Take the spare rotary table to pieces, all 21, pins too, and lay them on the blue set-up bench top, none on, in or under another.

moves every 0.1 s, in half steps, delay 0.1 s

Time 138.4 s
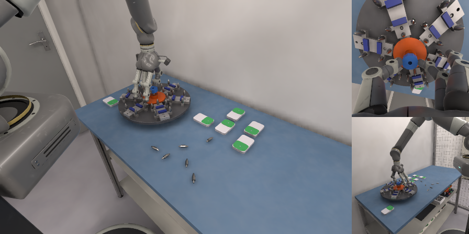C537 R465609452500600500452500412036t500468676i530595676m500528678r470595676e459469383

hold
Rt500514496m500478493
R500502500t500505499m500492498
Rt500499500m500501500
Rt500498500m500502500
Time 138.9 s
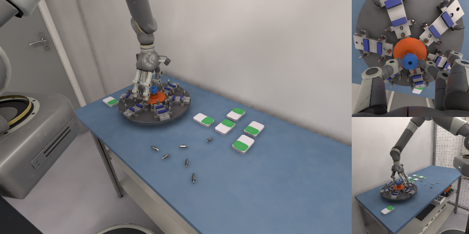C537 R465609452500600500452500412037t500468676i530595676m500528678r470595676e459469384

Rt500497500m500503500
R498500498500506500500t500496500m500503500
R498500500500544500500t500494500i500514493m500506500r500514493
R500500502500586500500t500496500i500517491r500517491
R500498502500602500500t500498500i500517490r500517490
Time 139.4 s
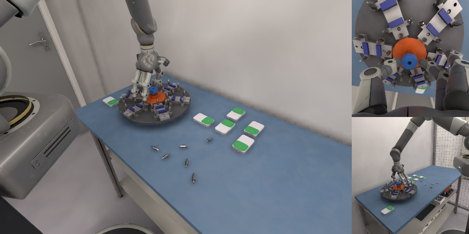C537 R465610452500600500439500421047t500463676i530598675m500533678r470598675e458468384

R498498500500604500500i500516489r500516489
R500500500498604500500i500513490r500513490
R500500500498604500500i500509493r500509493
R500500502500604500500r500505496
R500500500500604500500i500502498
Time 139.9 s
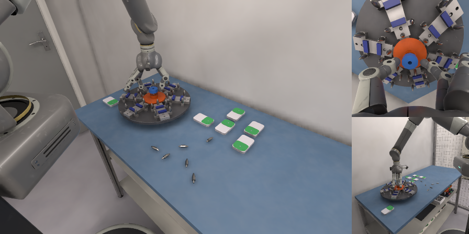C537 R465610452500600500402500520052t500461676i530623658m500537678r470623658e446467389

R500500500500604500500
R500500500500604498500e453500518
R500498500500604498500i500501499
R500498500500604500500
R502500500500602500500
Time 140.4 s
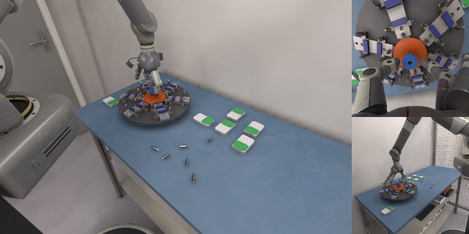C537 R465610452500600500458500591052t500461676i530624657m500537678r470625657e437466393

R502502500500602500500
R500500500500604500500
R500500498500604500500e455512516
R500500498500602500500
R500500500500602500500
